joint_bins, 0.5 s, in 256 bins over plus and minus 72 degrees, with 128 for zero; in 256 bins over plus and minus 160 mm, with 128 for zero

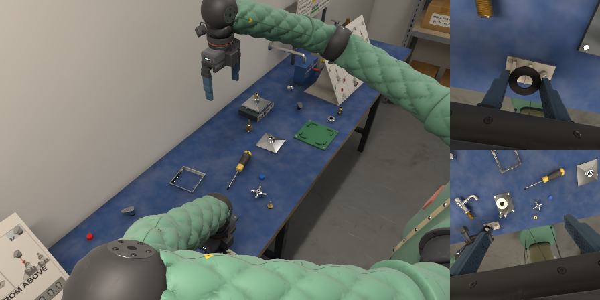R joints 95 23 -66 95 -82 115 -105, 740 9 447, 0 0 -100, 0 -100 0, 110. L joints -51 138 28 130 93 -47 70, 582 260 64, 0 -1 -100, 0 -100 1, 45. Torso joints 650. Base. Camera 231 652 965, 45 -57 -68, -80 -60 -3

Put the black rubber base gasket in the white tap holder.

128 128 128 128 128 128 128 255 128 130 145 119 145 114 120 98 128 128 128 128
